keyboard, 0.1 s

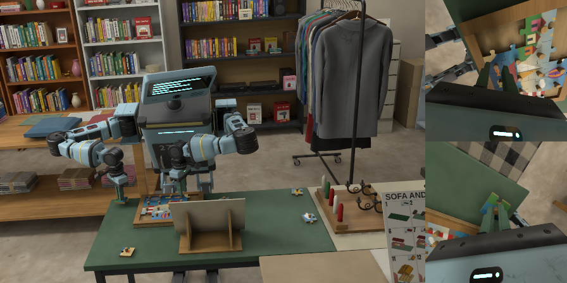R -487 921 1646, 0 100 1, -66 0 75, 11. L -197 904 1641, 0 100 0, -45 0 -89, 26. Base. Camera 962, -2 38 93, 100 6 0

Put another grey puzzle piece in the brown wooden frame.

R> d12 r11 s2 q3 x11 L> d13 r5 s5 q1
